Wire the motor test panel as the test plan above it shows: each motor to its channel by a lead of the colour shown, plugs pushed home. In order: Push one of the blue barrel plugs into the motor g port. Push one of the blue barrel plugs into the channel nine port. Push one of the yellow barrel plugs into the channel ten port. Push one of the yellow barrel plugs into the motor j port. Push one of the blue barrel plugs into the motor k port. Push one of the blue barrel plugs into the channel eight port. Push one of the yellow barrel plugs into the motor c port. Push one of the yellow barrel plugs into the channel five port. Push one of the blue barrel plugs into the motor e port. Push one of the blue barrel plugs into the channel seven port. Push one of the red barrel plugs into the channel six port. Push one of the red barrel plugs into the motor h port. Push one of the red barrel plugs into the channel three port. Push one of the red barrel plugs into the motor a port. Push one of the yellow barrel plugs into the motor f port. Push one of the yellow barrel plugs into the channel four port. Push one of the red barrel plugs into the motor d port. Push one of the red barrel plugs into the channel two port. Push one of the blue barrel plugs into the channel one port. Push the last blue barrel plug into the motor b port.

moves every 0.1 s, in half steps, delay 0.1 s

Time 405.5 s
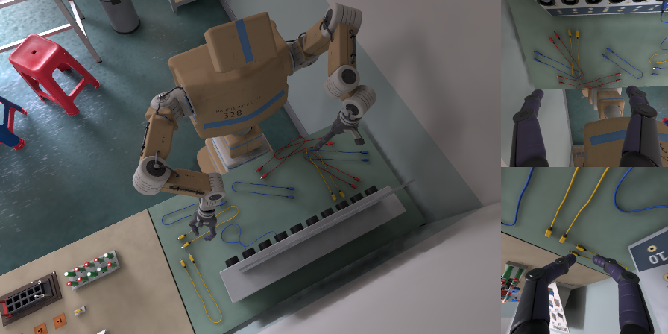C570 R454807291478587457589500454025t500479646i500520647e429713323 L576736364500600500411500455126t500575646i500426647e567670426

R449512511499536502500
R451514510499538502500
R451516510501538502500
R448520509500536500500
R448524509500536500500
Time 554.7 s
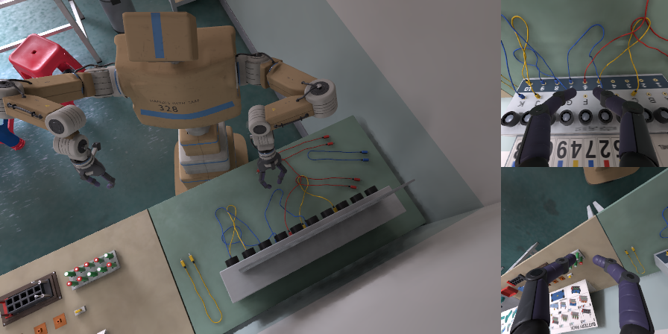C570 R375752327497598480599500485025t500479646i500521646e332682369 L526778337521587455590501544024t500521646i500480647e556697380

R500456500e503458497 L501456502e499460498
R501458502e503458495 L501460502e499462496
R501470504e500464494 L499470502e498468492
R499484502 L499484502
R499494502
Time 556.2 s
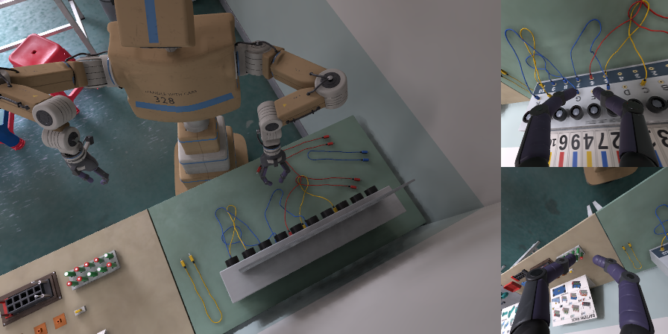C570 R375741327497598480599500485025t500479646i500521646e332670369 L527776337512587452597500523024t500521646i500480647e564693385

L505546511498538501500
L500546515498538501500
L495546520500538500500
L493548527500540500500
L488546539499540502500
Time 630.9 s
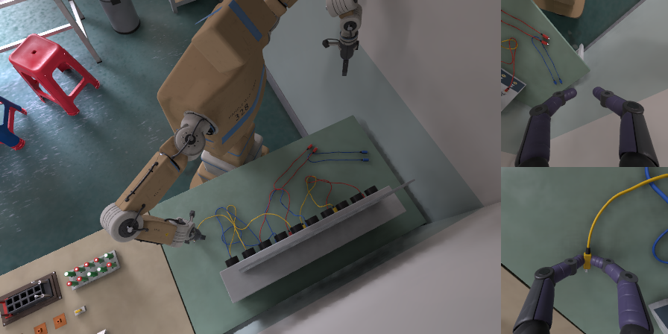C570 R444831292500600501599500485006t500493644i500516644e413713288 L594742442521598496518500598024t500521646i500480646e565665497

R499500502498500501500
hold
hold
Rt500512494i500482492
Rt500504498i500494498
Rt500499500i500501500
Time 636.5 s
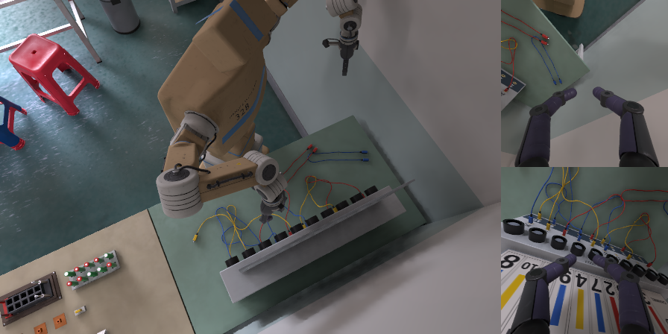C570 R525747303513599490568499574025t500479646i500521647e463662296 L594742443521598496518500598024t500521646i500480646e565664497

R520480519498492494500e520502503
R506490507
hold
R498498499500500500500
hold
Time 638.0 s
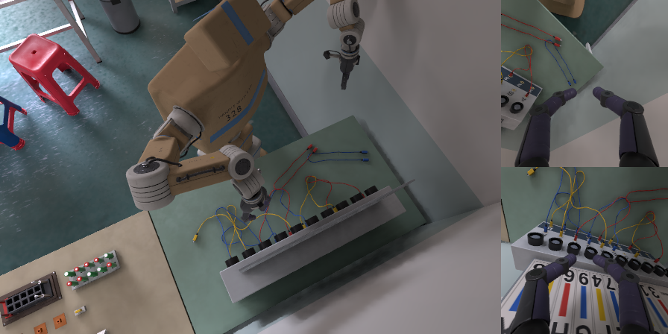C570 R506744300514598486576498565025t500479646i500521647e446662300 L593742425520598493533500594024t500521646i500480646e572664484

B488495434
B487495431
B486495425
B485494422
B484494419
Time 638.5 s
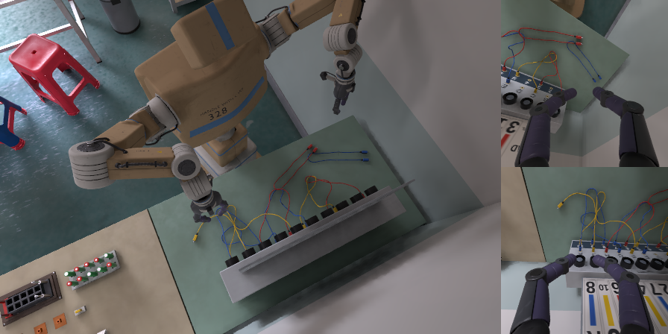C570 R469744298510598483590498544025t500479646i500521647e412662313 L584742396517598488556500583024t500521646i500480646e579664461

B484494416
B484494415
B484494414
B484494416
B484494416
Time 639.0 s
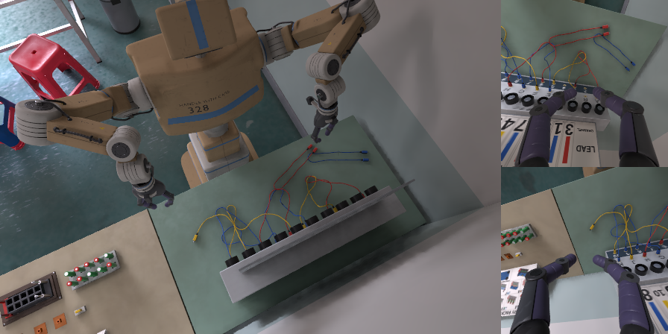C570 R425744308504598481599498514025t500479646i500521647e376662339 L565742366513598483579500561024t500521646i500480646e580664429

B484494418
B485494419
B485494423
B486494426
B487495431
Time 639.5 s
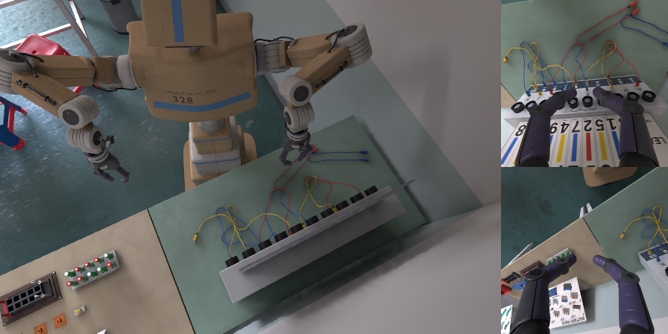C570 R388744331499598481599498484025t500479646i500521647e349662376 L538742345507598480594500535024t500521646i500480646e571664400

B487495434
B489496440
B490496447
B491496453
B492497459
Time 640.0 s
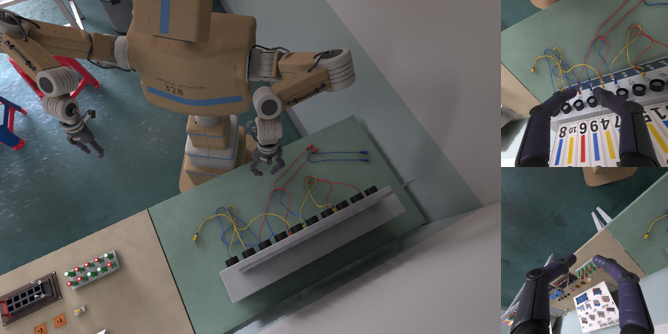C570 R365744354494598481593498463025t500479646i500521647e337662408 L515742334503598479599500514024t500521646i500480646e558664380

B494498466
B495498474
B497498481
B498499490
hold
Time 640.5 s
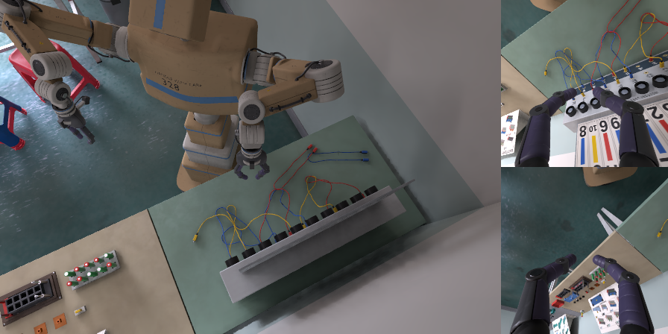C570 R356744367492598482588498453025t500479646i500521647e334662425 L503742331501598479600500503024t500521646i500480646e550664371

hold
hold
hold
hold
L486512496498502501500
L473530485496506499500
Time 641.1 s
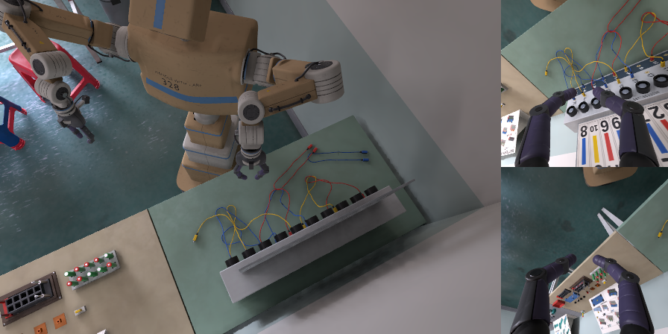C570 R356744367492598482588499453025t500479646i500521647e334662426 L503742331501598479600500503024t500521646i500480646e550664371

L456550471492508500500
L443562462490510501500
L437566462490512501500
L433566463490512501500
L436562464488512503500
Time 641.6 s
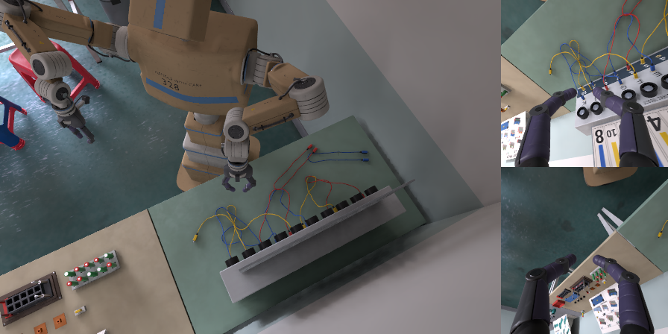C570 R356744367492598482588499453025t500479646i500521647e334662426 L491756323499596473600499495024t500521646i500480646e539670360

L436562466488512503500e438536464
L438564466488512503500
L438564464488512503500
L438566464488512503500e449568467
L438570464487514504500e447576469
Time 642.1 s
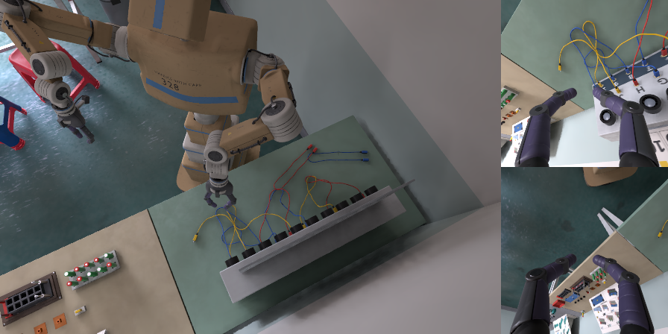C570 R356744367492598482588498453025t500479646i500521647e334662426 L474774312495594466599500485024t500521646i500480646e522680350

L440568465487514504500
L442562465488512503500e449570483
L439566463488512503500e452580487
L441568461489512505500e452576493
L444570464489512505500
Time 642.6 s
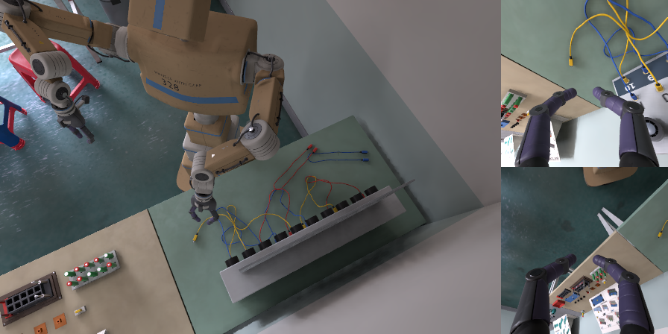C570 R356744367492598482588498453025t500479646i500521647e334662426 L457792302489590458596500474024t500521646i500480646e509699344

L452572470488510503500
L467576478492508502500e465584508
L482576487495504504500e477586509
L494566495497502503500e493568510
L502550501e492554509
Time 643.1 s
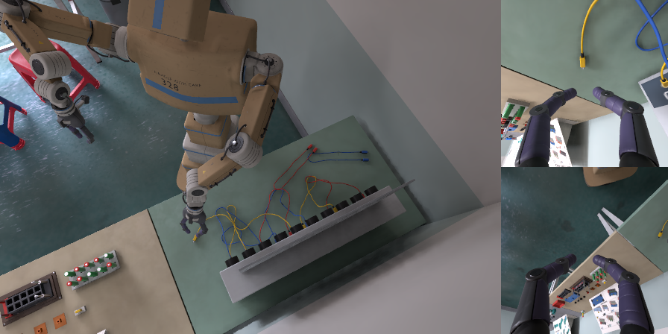C570 R356744367492598482588498453025t500479646i500521647e334662426 L446813294484587454594500467024t500521646i500480646e498719346

L505528503e500534506
L503508503e499514502
hold
hold
hold
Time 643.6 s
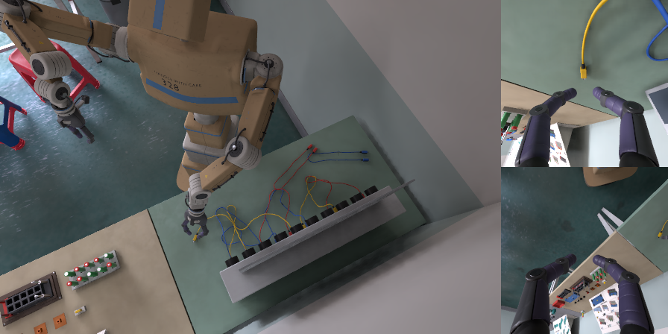C570 R356744367492598482588498453025t500479646i500521647e334662426 L445820294483587453594500466024t500521646i500480646e498726347

hold
L506498500
L508496500
hold
hold
hold
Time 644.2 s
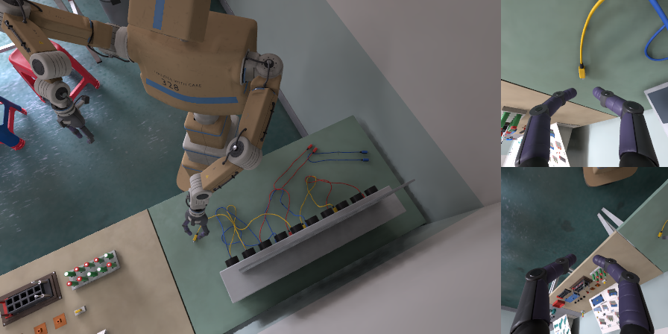C570 R356744367492598482588498453025t500479646i500521647e334662426 L446820294483587453594500466024t500521646i500480646e499726346

L501512502
L499528502
L497536503
L498536501
L498534501498500501500
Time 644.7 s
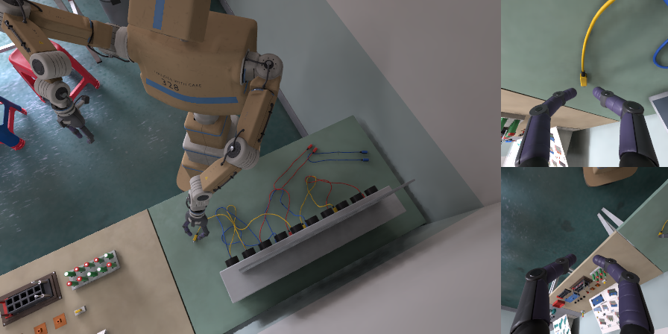C570 R356744367492598482588498453025t500479646i500521647e334662426 L445826293483587453594500466024t500521646i500480646e496730348

L501526502
L503514503
hold
hold
L502496501
hold
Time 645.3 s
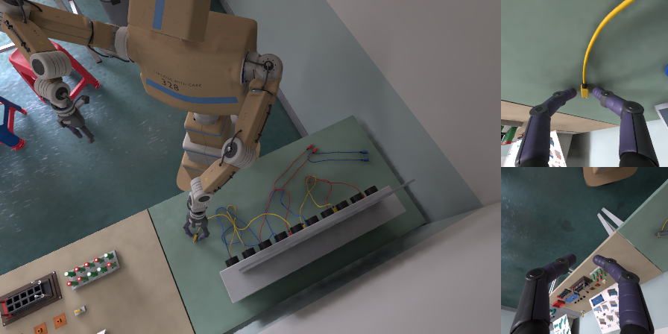C570 R356744367492598482588498453025t500479646i500521647e334662426 L445831293483586453594500466024t500521646i500480646e494736351

hold
Lt500496500i500504500
hold
Lt500496500
Lt500496500i500504500
L502498501t500496500i500504500
Lt500496500
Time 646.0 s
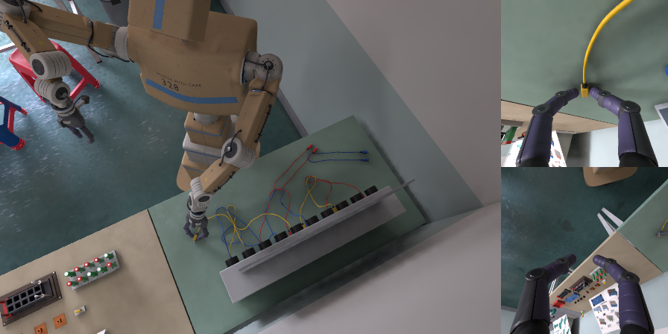C570 R356744367492598482588498453025t500479646i500521647e334662426 L445831293483586453594500466016t500516646i500484646e494736351

Lt500496500i500504500
Lt500495500i500504500
L503498503t500496498i500506498
Lt500486493i500521489
Lt500477486i500534478
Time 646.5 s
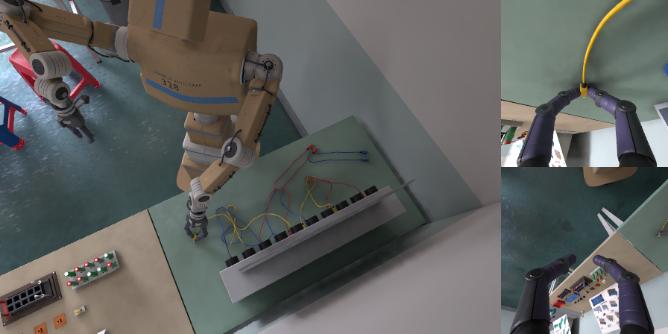C570 R356744367492598482588498453025t500479646i500521647e334662426 L445831293483586453594500466009t500513646i500487647e494736351

Lt500480489i500530483
L503496503t500487494i500520490
Lt500490496i500517493
hold
L502494501i500517492
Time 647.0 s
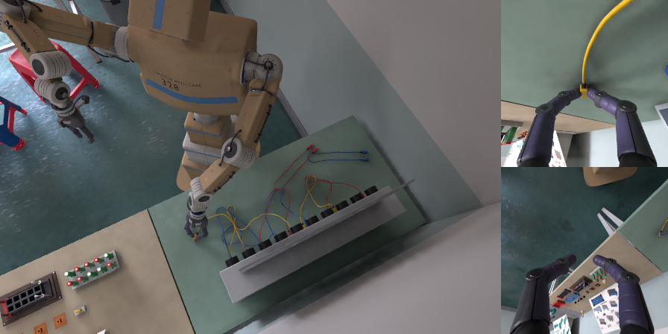C570 R356744367492598482588498453025t500479646i500521647e334662426 L445831293483586453594500466006t500511645i500489646e494736351

L503490503
L503478503
L503464503
L502450501
L504442499
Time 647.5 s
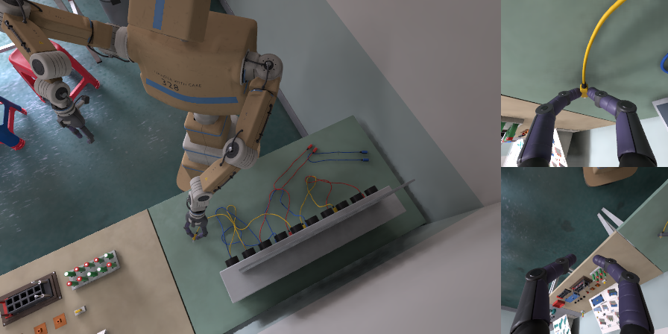C570 R356744367492598482588498453025t500479646i500521647e334662426 L445828293483586453594500466007t500512645i500489646e495733349

L502448499t500487494i500519491
L504464501t500485492i500523488
L502480501t500486493i500521489
L503492503t500489495i500517492
hold
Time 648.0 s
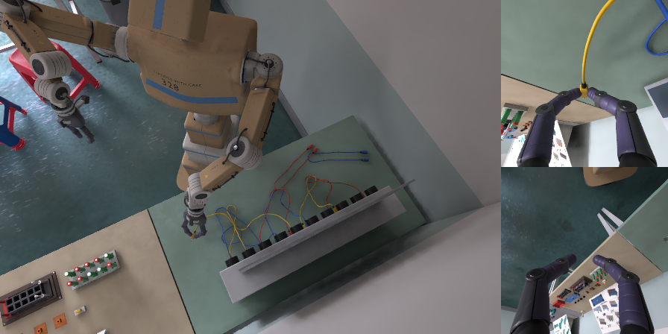C570 R356744367492598482588498453025t500479646i500521647e334662426 L445817293483586453594500466006t500511645i500489646e499725346

hold
Lt500492498i500511496
L502496501t500480491i500521487
Lt500480490
Lt500481490
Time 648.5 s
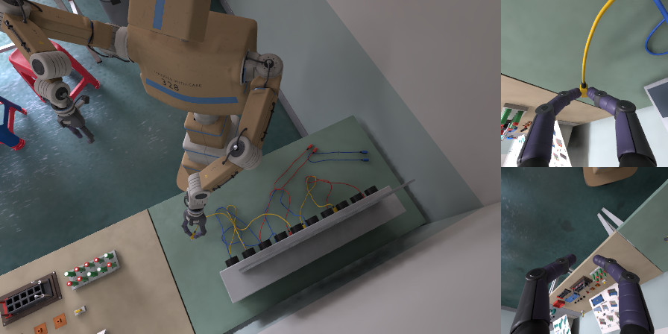C570 R356744367492598482588498453025t500479646i500521647e334662426 L445817293483586453594500466006t500510645i500488646e499725346

Lt500483491i500523487
Li500523487
hold
hold
hold
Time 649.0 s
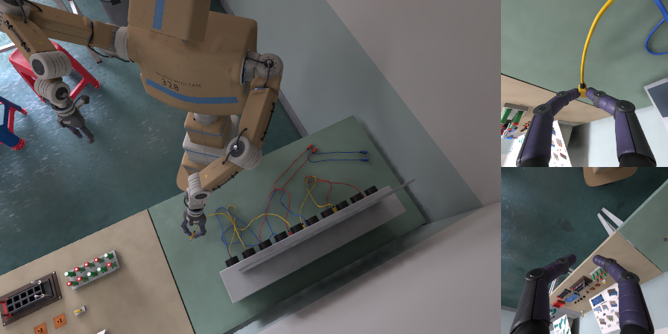C570 R356744367492598482588498453025t500479646i500521647e334662426 L445817293483586453594500466006t500509645i500487645e499725346

L504472505
L506446507
L525430507500496500500
L549430511500492500500
L576444518500486500500
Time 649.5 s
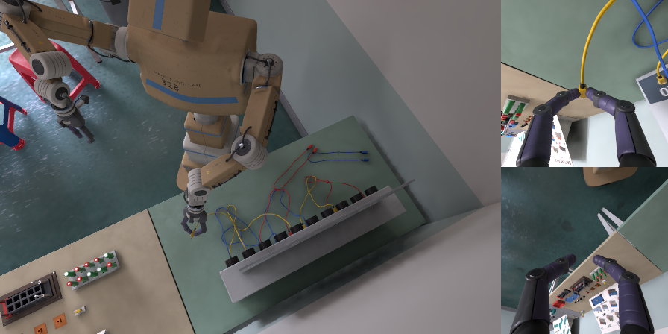C570 R356744367492598482588498453025t500479646i500521647e334662426 L448806294484586452595500468006t500509645i500487645e503719344

L596468524502482499500e574468489
L605482526502480499500e575476493
L603490526502480499500e573486500
L603492531502480499500e573492502
L603492533500478500500e571490507
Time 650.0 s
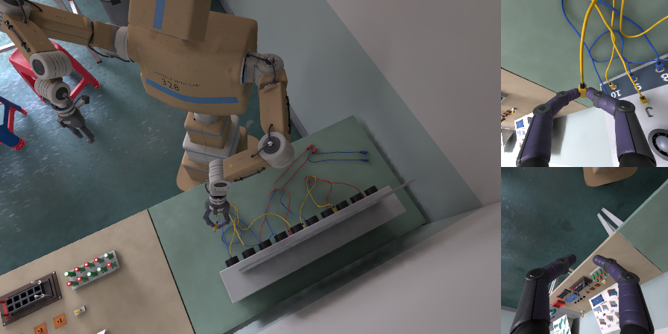C570 R356744367492598482588498453025t500479646i500521647e334662426 L473800300491586450599500483006t500509645i500487644e523710343

L604490535500478500500
L608490533502480499500
L611490532502480499500
L614492534500480500500
L611490530499480498500
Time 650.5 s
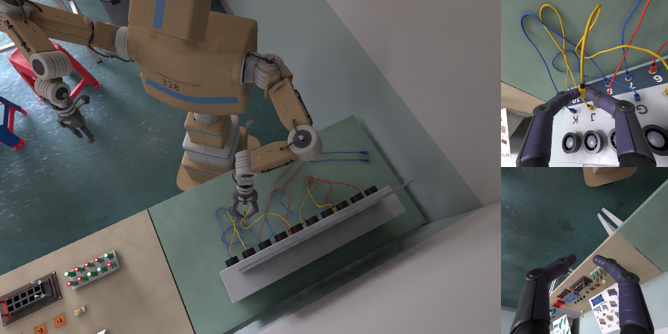C570 R356744367492598482588498453025t500479646i500521647e334662426 L501798309500586450600501502006t500509645i500487644e545708348

L608490529501480498500e574492541
L604490530502480499500e576496547
L603492533500478500500e576504555
L605494532500480500500e578508567
L608498529499480498500
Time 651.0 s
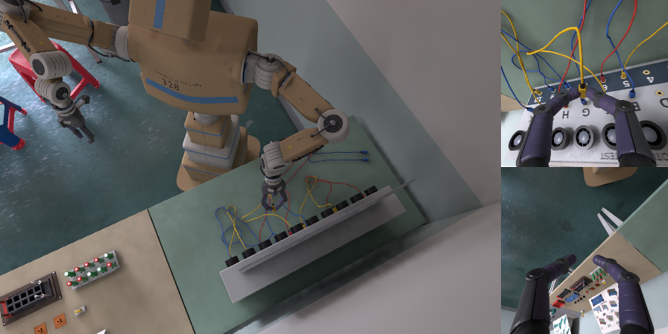C570 R356744367492598482588498453025t500479646i500521647e334662426 L530796318510586451598501520006t500509645i500487644e567708361

L606498528499480498500
L604496528500480500500
L600500527500480500500
L592508521499482498500
L575528507499486498500
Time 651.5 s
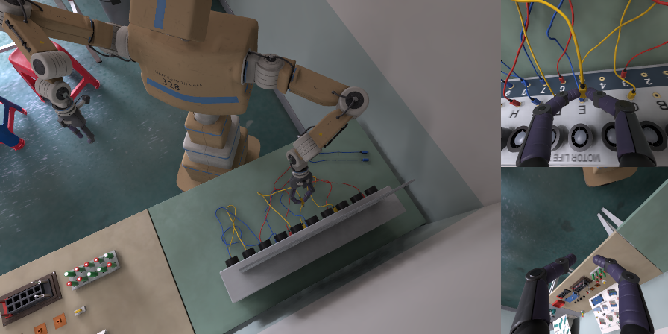C570 R357744367492598482588498453025t500479646i500521647e334662426 L558796325518587453593501537006t500509645i500487644e585713385

L557548496500490500500
L537560483499494498500
L520566475
L509564473e482514459
L509562473e481522462
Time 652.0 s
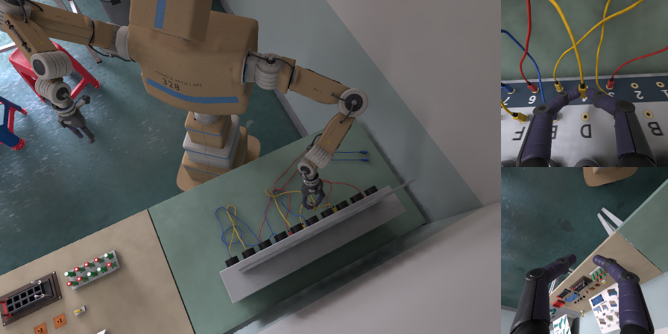C570 R357744367492598482588499453025t500479646i500521647e334662425 L570811322522587455590500544006t500509645i500487644e586716387

L507556479e479522462
L503544482
L499524490
hold
hold
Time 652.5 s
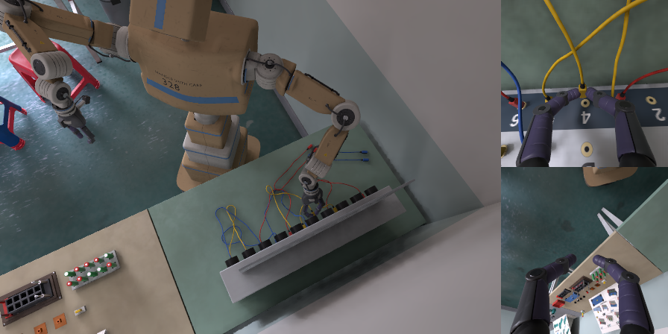C570 R357744367492598482588499453025t500479646i500521647e334662426 L572823317522586455590500544006t500509645i500487644e581721379

hold
hold
hold
hold
L494496502
hold
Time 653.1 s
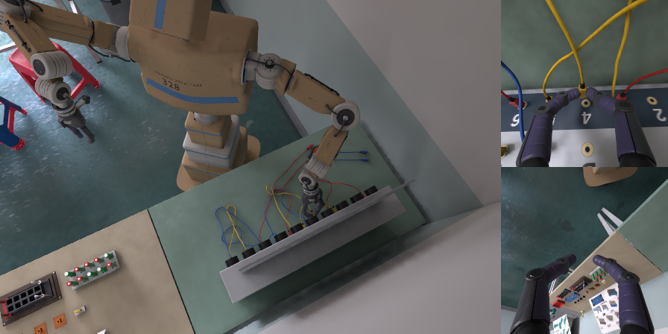C570 R357744367492598482588499453025t500479646i500521647e334662426 L572823317522586455590500543006t500509645i500487644e581721379

hold
hold
L510494493
L518494484498498501500
L517494480
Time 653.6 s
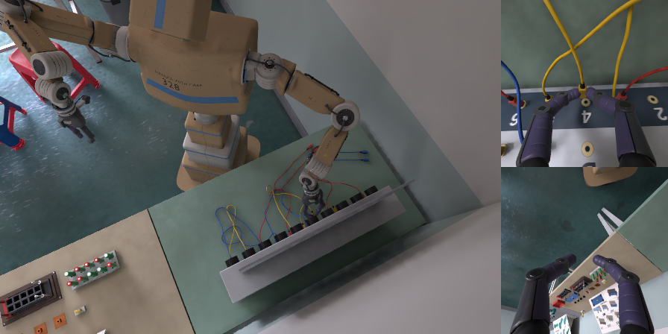C570 R357744367492598482588499453025t500479646i500521647e334662426 L573823315522586455590500544006t500509645i500487644e581721379

L513498480
L509500481
L508500483
L508500483
L511498482
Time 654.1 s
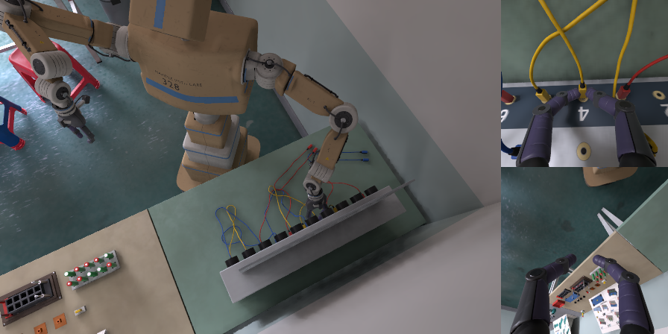C570 R356744367492598482588498453025t500479646i500521647e334662426 L576823311522586455590500544006t500509645i500487644e580721377

hold
hold
L503500495
L502500499
L502500499
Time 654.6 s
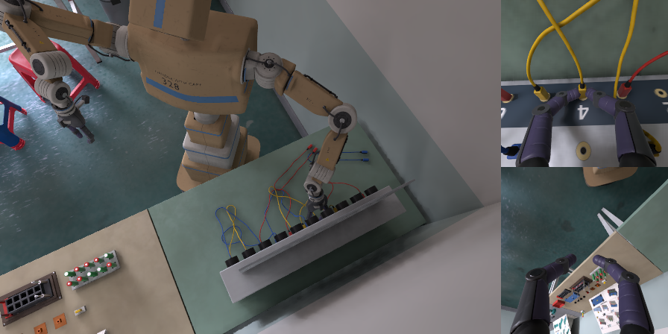C570 R356744367492598482588498453025t500479646i500521647e334662425 L576823310522586454590500544006t500509644i500487644e579721376

hold
hold
Lt500503500i500498502
Lt500516502i500491504
Lt500518502i500490504
Lt500516502i500491503
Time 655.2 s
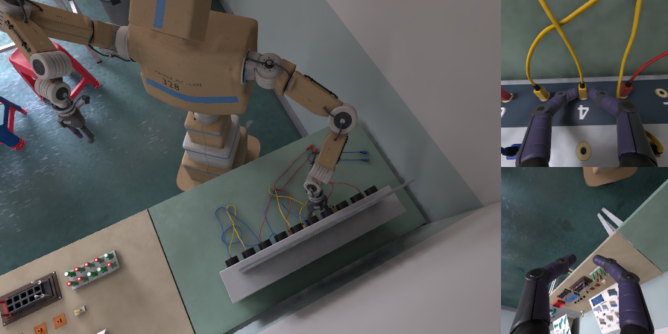C570 R356744367492598482588499453025t500479646i500521647e334662425 L577823309522586454590501544018t500517646i500482646e579721376

Lt500509500i500498500
Lt500504500i500501499
Lt500500499i500503499
Lt500498500
L497494505t500496500
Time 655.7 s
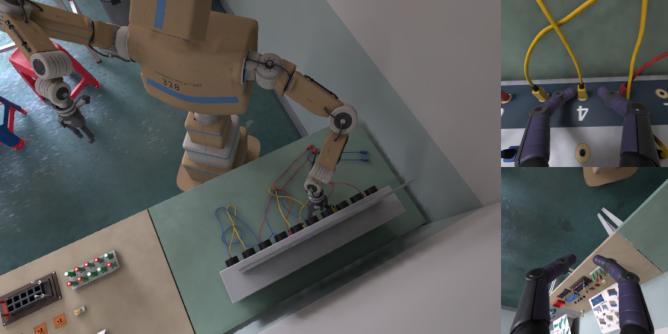C570 R357744367492598482588499453025t500479646i500521647e334662426 L577824309522586454590501544033t500528646i500479647e579722376

L494480514t500495500
L491462526t500495500
L485444535t500496500
L481428543
L480420547t500499500
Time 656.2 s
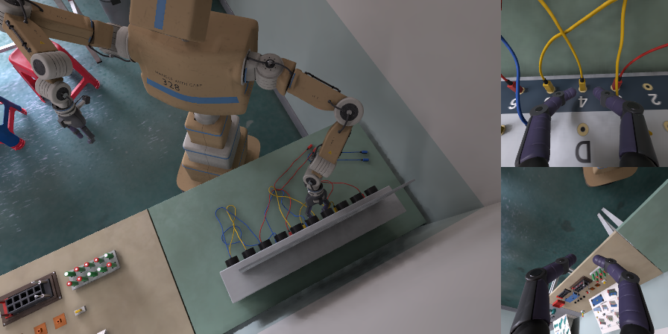C570 R357744367492598482588499453025t500479646i500521647e334662426 L574815315522586454590501544025t500521646i500480647e583719382

L477418550
L474422553
L472430560
L469450567
L467468572
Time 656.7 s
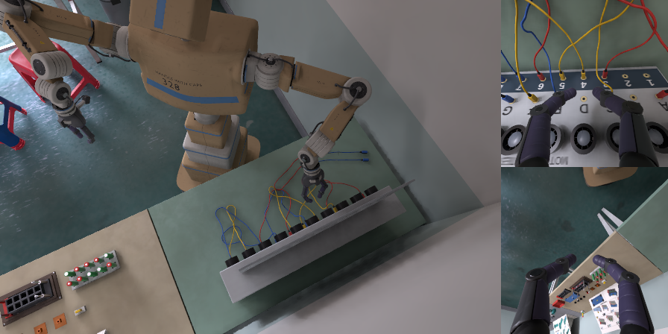C570 R357744367492598482588499453025t500479646i500521647e334662425 L568796329522586453590501544024t500521646i500480647e589715396

L470480563
L479488543
L488494524
hold
hold
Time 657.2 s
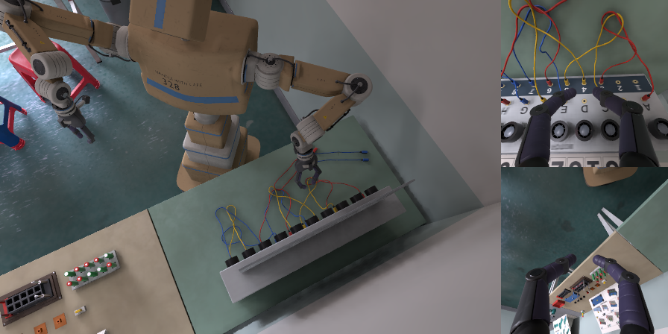C570 R356744367492598482588499453025t500479646i500521647e334662425 L562792341522586454590501544024t500521646i500480647e590715399

hold
hold
B499496509
B497489525
B495481541
B494475554
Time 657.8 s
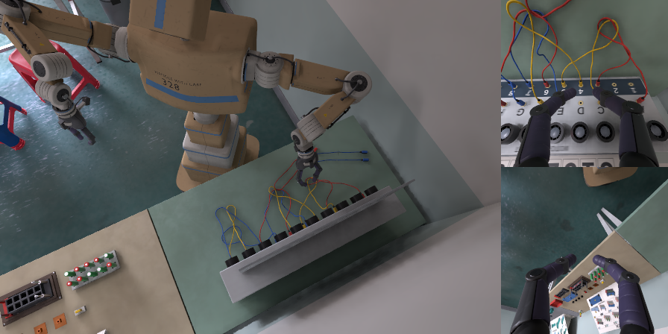C570 R358744364493598482590499456025t500479646i500521647e333662423 L564793345523586455588501547024t500521646i500480647e589715404

B494472563
B493471567
B493472564
B494476554
B495481542
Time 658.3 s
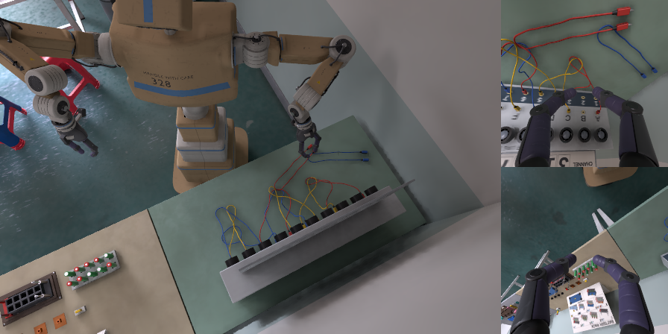C570 R362744352497598481597499477025t500479646i500521647e326662403 L567792378533586461576501565024t500521646i500480647e579715441

B497489525
hold
hold
hold
hold
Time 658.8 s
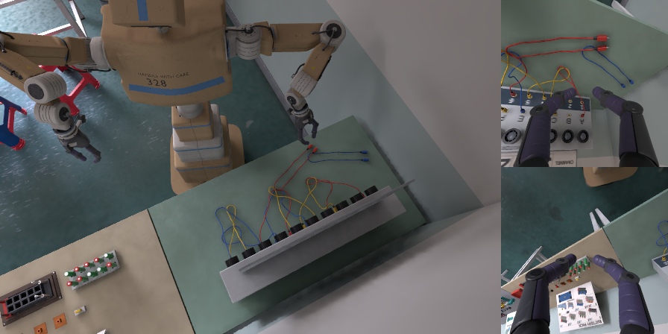C570 R364744347499598481599499485025t500479646i500521647e324662395 L567792390536586464570500571024t500521646i500480647e574715454

hold
hold
hold
hold
L499504504500486500500
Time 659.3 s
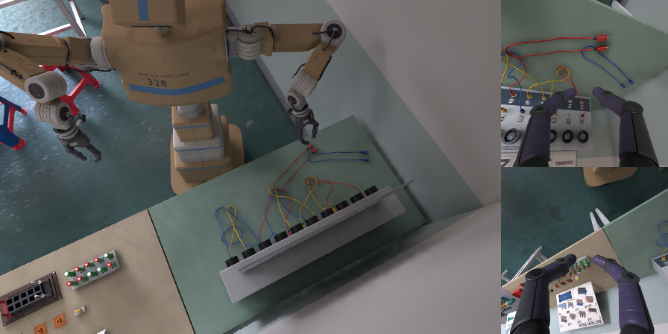C570 R364744347498598481599499485025t500479646i500521647e324662395 L567792390536586464570501571024t500521646i500480647e574715454

L500510508500474500500
L500512506500472500500
L499510502500474500500e498494436
L499510504500474500500e495484433
L502510508500470500500e491470426
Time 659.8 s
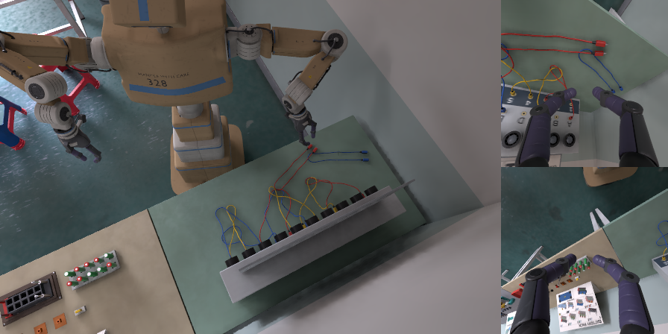C570 R364744347498598481599499485025t500479646i500521647e324662395 L567795391542586471555501583024t500521646i500480647e574715443

L507512508502464499500e484470423
L507514508502462499500e481476418
L502516508502462499500
L502516508500462500500
L502516508500462500500
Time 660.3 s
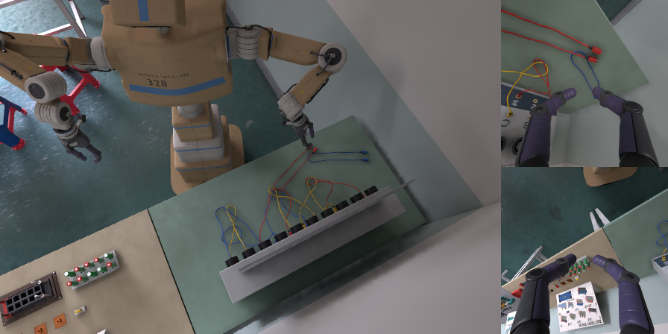C570 R364744347498598481599499485025t500479646i500521647e324662395 L569800393549586486527500596024t500521646i500480647e570709424

L504516507500462500500
L504518505500462500500
L504516505501462502500
L506512507501462502500
L504512507500462500500
